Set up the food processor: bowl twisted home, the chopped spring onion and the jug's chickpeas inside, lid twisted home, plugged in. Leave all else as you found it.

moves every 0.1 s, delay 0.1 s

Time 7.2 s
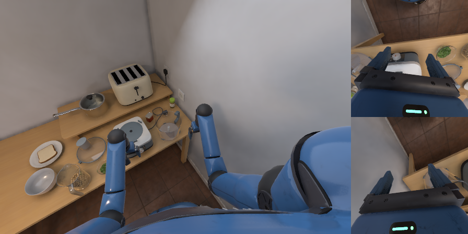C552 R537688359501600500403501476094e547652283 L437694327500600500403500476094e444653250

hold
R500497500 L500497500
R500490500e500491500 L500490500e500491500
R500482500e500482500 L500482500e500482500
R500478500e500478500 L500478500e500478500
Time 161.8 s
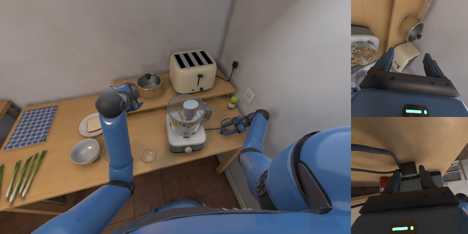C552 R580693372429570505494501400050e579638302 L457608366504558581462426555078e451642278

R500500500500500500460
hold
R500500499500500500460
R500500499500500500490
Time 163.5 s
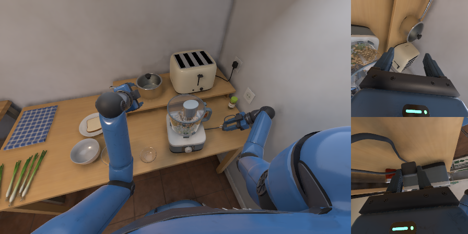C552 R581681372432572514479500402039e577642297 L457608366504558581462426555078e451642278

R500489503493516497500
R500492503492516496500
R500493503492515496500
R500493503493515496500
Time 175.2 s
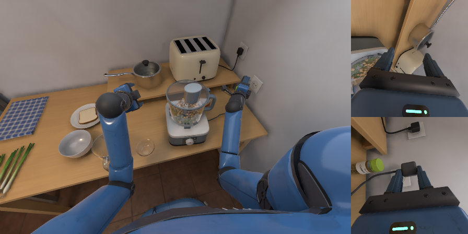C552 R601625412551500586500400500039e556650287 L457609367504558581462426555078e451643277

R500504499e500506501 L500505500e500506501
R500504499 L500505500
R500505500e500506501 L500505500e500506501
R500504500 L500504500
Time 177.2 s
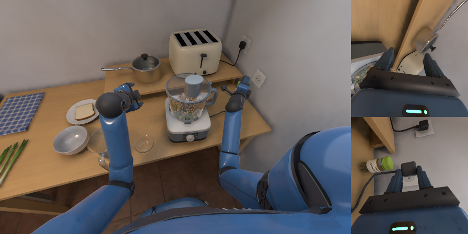C552 R601624412551500586500400500039e557650287 L457608366504558581462426555078e451642277

R500503500 L500503500
R500502500 L500502500
R500501499e500502500 L500502500e500502500
R500502499 L500502499
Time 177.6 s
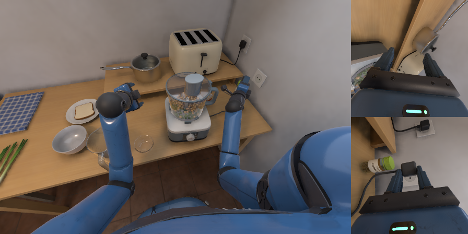C552 R601624412551500586500400500039e556650287 L457609366504558581462426555078e451642277

R500502500 L499502499
R500502500e500503501 Le500503501
L500502500
R500501500
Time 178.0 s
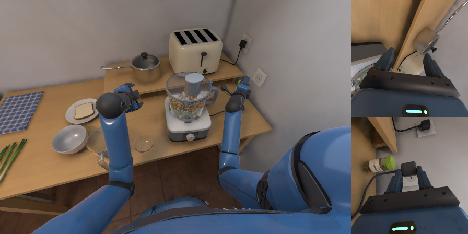C552 R601624412551500586500400500039e557650287 L457609366504558581462426555078e451643277

R500501500 L500501500
L500502499
R500501499
Re500503501 L500500500e500502502
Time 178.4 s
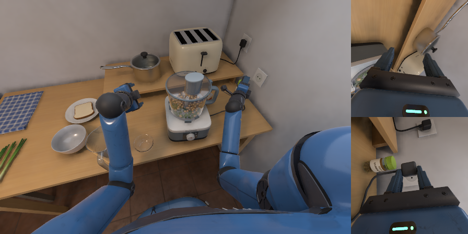C552 R601625412551500586500400500039e556650287 L457609366504558581462426555078e451643277

L500500500
R500500500 L500501500
hold
hold
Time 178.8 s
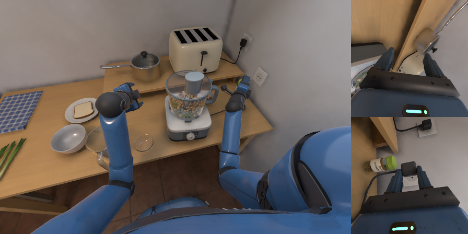C552 R601624412551500586500400500039e557650287 L457608366504558581462426555078e451642277

R500500499
hold
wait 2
R501500500
R503499500
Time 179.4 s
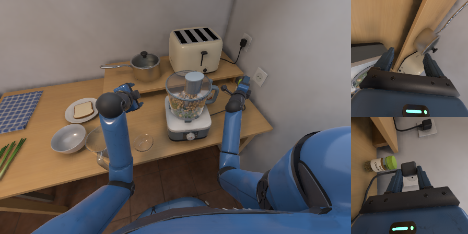C552 R601624412551500586500400500039e557650287 L457609366504558581462426555078e451642277

R504499501
R505500501
R506500501
R506499501
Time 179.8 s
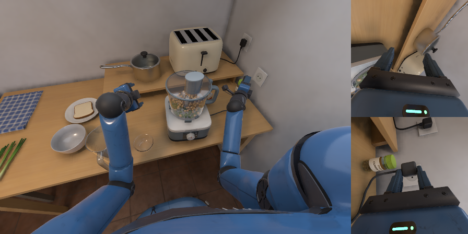C552 R603625412551500586500400500039e557650287 L457609366504558581462426555078e451642277

R505499501
R505500501
R505500502
R505499502
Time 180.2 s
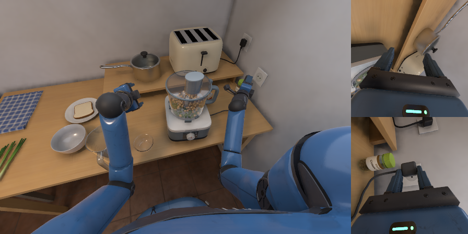C552 R606624413551500586500400500039e558650288 L457609366504558581462426555078e451642277

R506499501
R506500501
R505500501
R504499501
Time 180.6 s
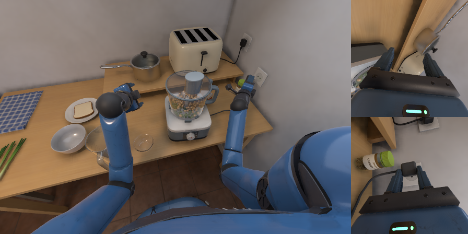C552 R608625414551500586500400501039e559649289 L457609366504558581462426555078e451642277

R505499501
R505499501
R505500501
R505500501
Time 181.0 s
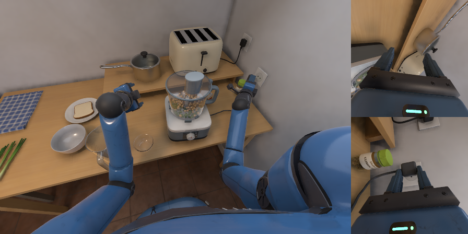C552 R610624414551500586500400500039e560649290 L457609366504558581462426555078e451642277

R506500501
R505499501
R505499501
R505499501
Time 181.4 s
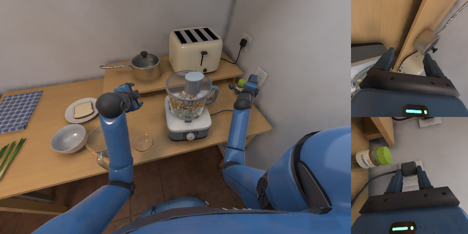C552 R613624415551501586500400501039e561648291 L457609366504558581462426555078e451642277

R504499501
hold
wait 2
R501500500
R502500500
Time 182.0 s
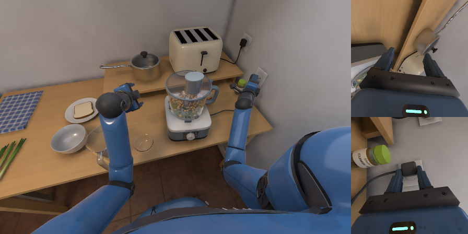C552 R614624415551501586500400501039e561648292 L457609366504558581462426555078e451642277

R503500500
R503500500
R503499500
R504499501
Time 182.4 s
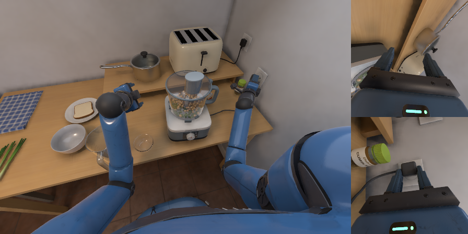C552 R615625415551501586500400501039e562648292 L457609366504558581462426555078e451642277

R504499501
R503500500
R503500500
R503500501
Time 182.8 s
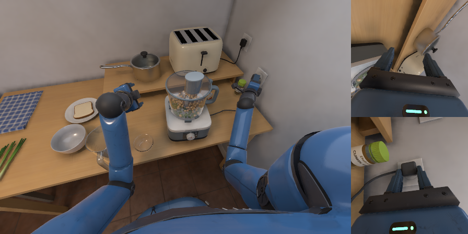C552 R617625416551500586500400500039e562647293 L457609366504558581462426555078e451642277

R504500501
R505500501
R506500501
R506500502
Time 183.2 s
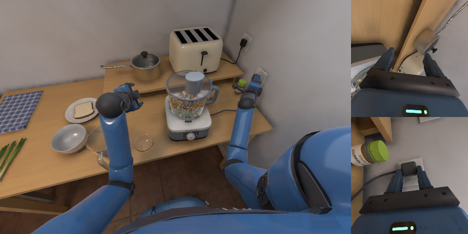C552 R618625416551500586500400500039e563647293 L457609366504558581462426555078e451642278

R507500502
R507500502
R506500502
R506500501
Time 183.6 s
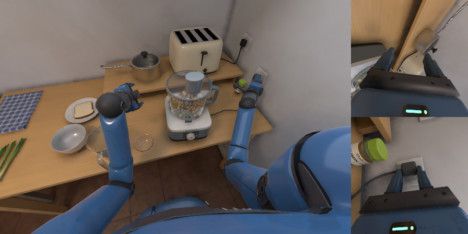C552 R619625417550500586500400500039e564647293 L457609366504558581462426555078e451642278

R507500502
R507500502
R507500502
hold
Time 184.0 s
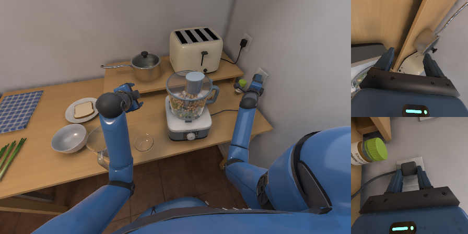C552 R620625417550500587500400500039e564647294 L458609367504558581462426555078e451643278

R507500502
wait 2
R508500502
R509500503
R510500503
R511500503
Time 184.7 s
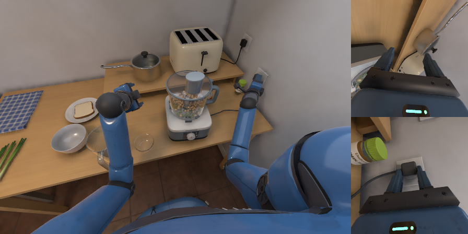C552 R620625417550500587500400500039e565647294 L458609367504558581462426555078e452643278

R512500503
R513500504
R514500504
R513500503
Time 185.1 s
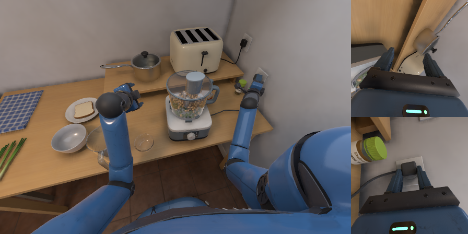C552 R621624417550501587500400500039e565647294 L458609367504558581462426555078e452643278

R512500503
R513500503
R514500503
hold
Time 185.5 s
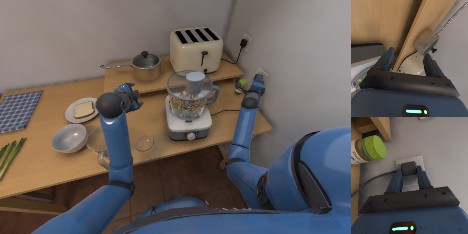C552 R622624417550501587501400500039e566647294 L458609367504558581462426555078e452643278

R515500504
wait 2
R514500504
R512500503
R509500502
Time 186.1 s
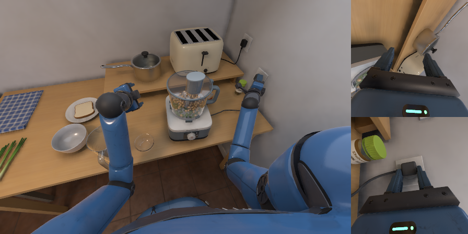C552 R622624417549501587501400501039e566646294 L458609367504558581462426555078e452643278

R507500502
R504500501
R503501500
R502501499
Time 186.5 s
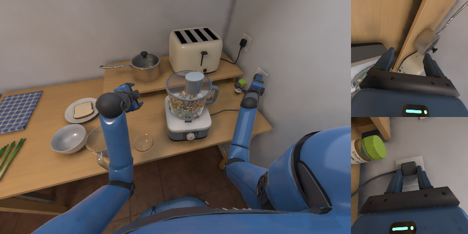C552 R620624417550501587500400500039e565647294 L457609366504558581462426555078e451642277

R501501499
R500501499
hold
hold
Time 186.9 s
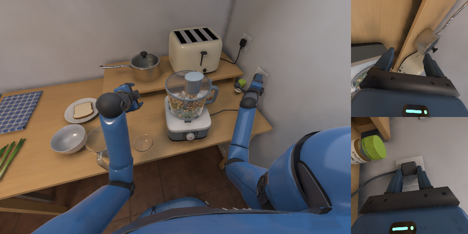C552 R620624417551500586500400500039e564647294 L457609366504558581462426555078e451642277

R499500499
hold
hold
R500499500500500500500
hold
